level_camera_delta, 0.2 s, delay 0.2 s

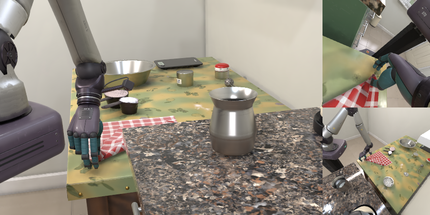R -191 461 979, 0 100 0, -8 0 -100, 34, tips 15 22 124, 24 71 125, 6 71 125, -10 40 66, -21 39 60. Camera 483, -1 32 95, 100 5 0

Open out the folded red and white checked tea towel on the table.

R490461475500497500501t500500500i500500500m500500500r500500500l500500500
